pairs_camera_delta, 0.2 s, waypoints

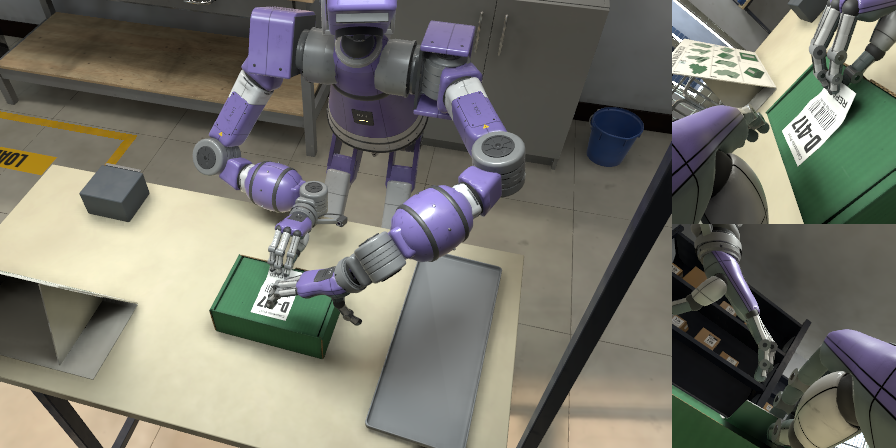R -108 98 1283, -27 93 -23, -16 -28 -95, 0, tips 15 41 124, 21 52 125, 4 53 125, -12 50 121. L -40 174 1175, -10 79 61, 95 26 -18, 96, tips 15 36 107, 21 -130 107, 4 -130 108, -12 -131 105. Base. Camera 1916, -2 -67 -74

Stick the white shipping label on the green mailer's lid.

R: position x=+0 y=+0 z=+0 rotation rx=+0.2 ry=+0.1 rz=-0.1 thumb thumb_x=+2 thumb_y=+7 thumb_z=-2 index index_x=-1 index_y=-6 index_z=-2 middle middle_x=-1 middle_y=-2 middle_z=-1 ring ring_x=-1 ring_y=+0 ring_z=+0 | L: position x=+0 y=+0 z=+0 grip=-1 index index_x=+0 index_y=+0 index_z=+0 middle middle_x=+0 middle_y=+0 middle_z=+0 ring ring_x=+0 ring_y=+0 ring_z=+0 | base forward=+0 left=+0 turn_left=+0.0
